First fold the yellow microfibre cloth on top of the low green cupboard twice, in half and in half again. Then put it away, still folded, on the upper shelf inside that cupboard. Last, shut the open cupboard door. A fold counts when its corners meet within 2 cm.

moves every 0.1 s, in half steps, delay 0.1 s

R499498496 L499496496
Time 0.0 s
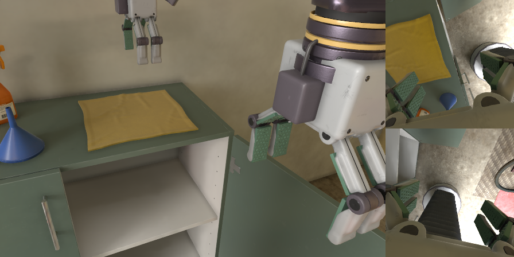C530 R533554312499600499541500409112e536512212 L476550420500600500541500409112e380515395

hold
L498496499
L494496501
L493496506
L490496509502498500500
L488496511e497496497
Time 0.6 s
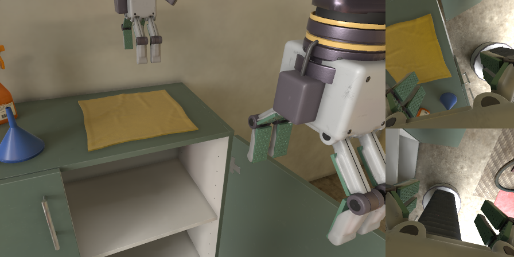C530 R533554312499600499541500409112e536512212 L475550421500600500541500409112e380515395

L486496512e497494497
L485496516501498498500e495496497
L482496519e493498498
L481498521502498500500e493500498
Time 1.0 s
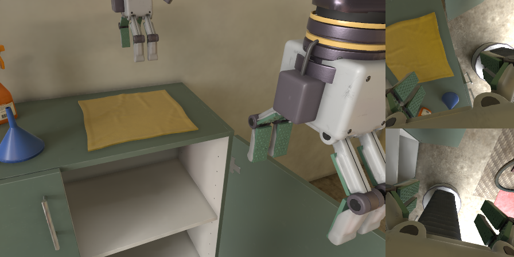C530 R534554312499600499541500409112e536512212 L472550426501600501542501409112e377516394

L479498524502498500500e493500498
L476498527502498500500e493502498
L474496527501498498500e491500496
L472498528501496498500e489502497
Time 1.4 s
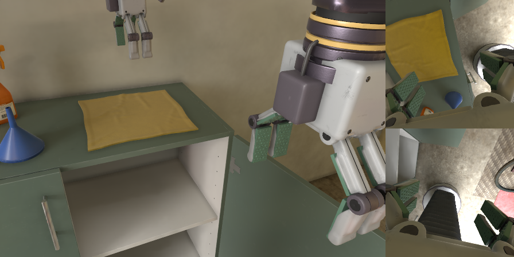C530 R534554312499600499541500409112e536512212 L469550431502600502543501410112e376517394

L470500530e489502497
L469502531502498500500e491504498
L467504531502496500500e489508499
L465504532502496500500e489508499
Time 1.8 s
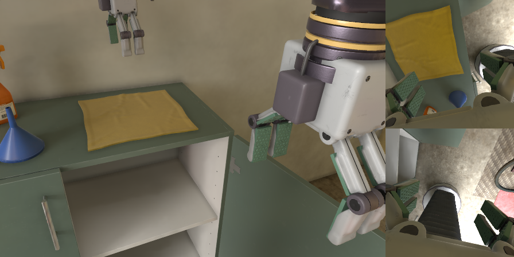C530 R533554312499600499541500409112e536512212 L462551439504600503545501411112e371519393

L463506534502498500500e489508499
L461506535502498500500e489510499
L461508533502498500500
L460510531502498500500
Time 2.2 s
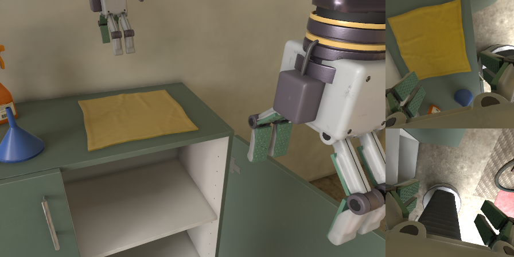C530 R533554312499600499541500409112e536512212 L454553447505600504547501412112e368522392

L462512530
L462514530e492518502
L460516529500498500500e493524504
L462518528e495522503
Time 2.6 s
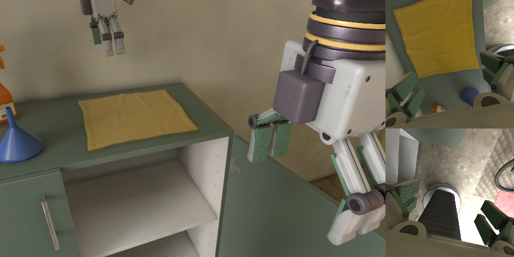C530 R534554312499600499541500409112e536512212 L446556454505600504548501412112e365524392

L462520528e495522503
L465520525e497524505
L465520523e497524505
L465522523e497526505
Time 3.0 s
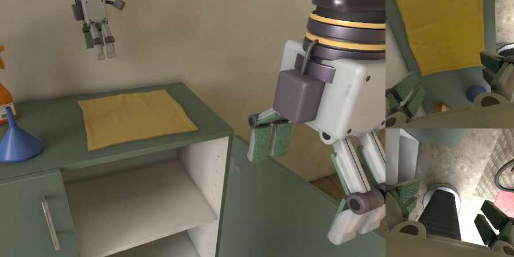C530 R533554312499600499541500409112e536512212 L438562461506600504549501413112e363528392

L467522523e500524506
L468522520499502502500e501524506
L471524518e504524507
L473522517e504522507
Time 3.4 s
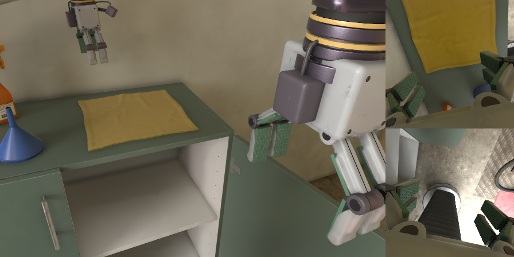C530 R533554312499600499541500409112e536512212 L432567466505600503548500412112e362531392

L473524515500502502500e504524507
L475522515e503520505
L477522514500502502500e506518507
L478520512499504502500e505518505
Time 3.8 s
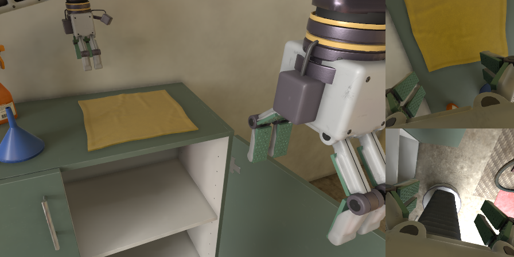C530 R534554312499600499541500409112e536512212 L426572470504600502547500412112e361535392

L482518511e508516506
L482518511500502502500e508520508
L484518508500504502500
L485514508
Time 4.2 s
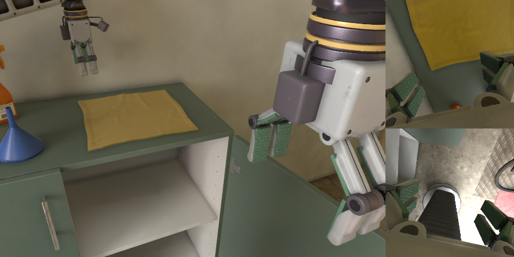C530 R534554312499600499541500409112e536512212 L422578473503600501545500411112e361539393

L485516506499502502500e510512508
L487514505499502502500e510518508
L491512506500504502500e510512506
L491510504e508508506
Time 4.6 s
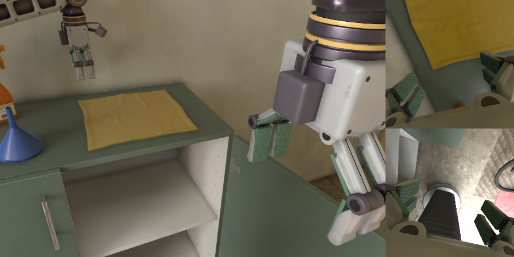C530 R533554312499600499541500409112e536512212 L419582475502600500543500410112e362541393

L490508502500502502500e508514506
L492504502
L494506501500502500500
L494506501499502502500
